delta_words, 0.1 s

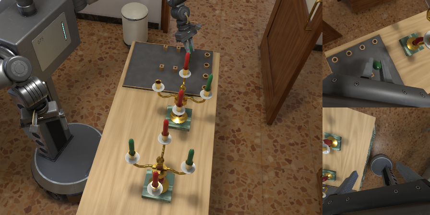R -363 960 629, 0 100 0, -94 0 -34, 110. L 194 1152 1270, 32 90 -30, -72 2 -70, 19. Base. Camera 2200, 3 79 61, 100 -4 0

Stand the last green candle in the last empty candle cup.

R right 0 tipaway 0 L left 36 up 31 near 37 cw 3 close 10 B500500500
